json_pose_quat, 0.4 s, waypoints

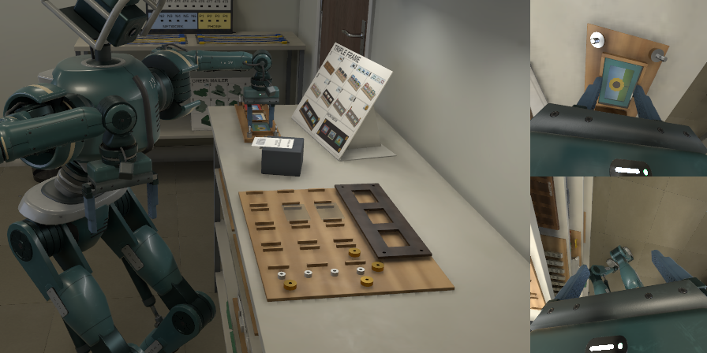R 320 -273 939, 0 0 -100, -44 -90 0, 110. L 82 633 838, 0 0 -100, -79 -62 0, 56. Base. Camera 1120 -1107 1513, -46 80 -39, 86 51 3
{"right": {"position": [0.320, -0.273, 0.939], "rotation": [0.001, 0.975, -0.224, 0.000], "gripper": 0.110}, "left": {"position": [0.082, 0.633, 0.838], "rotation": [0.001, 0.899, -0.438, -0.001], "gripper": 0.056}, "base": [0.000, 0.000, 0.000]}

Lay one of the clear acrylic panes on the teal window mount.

{"left": {"position": [0.081, 0.633, 0.838], "rotation": [0.002, 0.899, -0.437, -0.001], "gripper": 0.071}}
